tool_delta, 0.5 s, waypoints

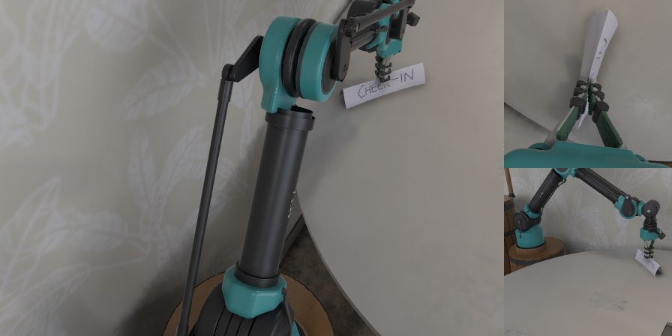R 172 1027 962, 0 100 -1, 30 -1 -95, 1. Camera 1810, -13 81 57, 99 16 0

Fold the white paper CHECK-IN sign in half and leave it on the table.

R500505489530500500499
